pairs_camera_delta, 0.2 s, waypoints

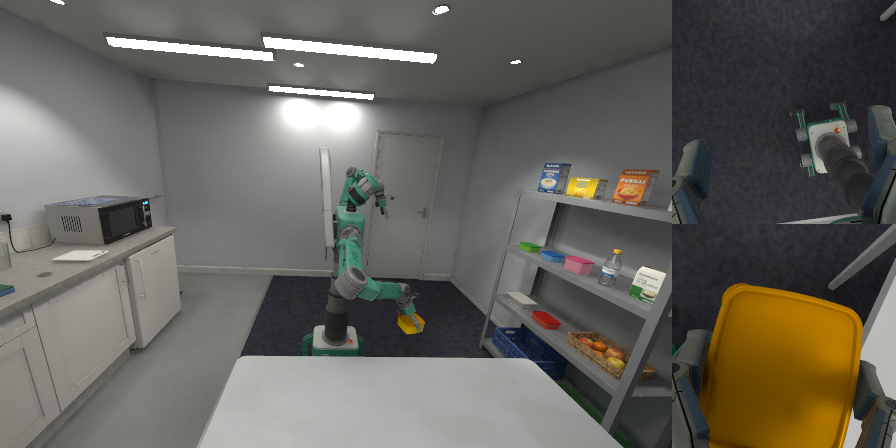R 389 500 1257, 38 84 37, 32 26 -91, 108. L 352 -52 1751, 31 92 26, 6 25 -97, 116. Base. Camera 880, 6 -97 -25

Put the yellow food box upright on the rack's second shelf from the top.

R: position x=-1 y=+0 z=+0 rotation rx=+0.0 ry=+0.0 rz=-0.1 grip=-9 | L: position x=-1 y=+0 z=-1 rotation rx=+0.0 ry=+0.0 rz=-0.1 | base forward=+41 left=+11 turn_left=+0.0
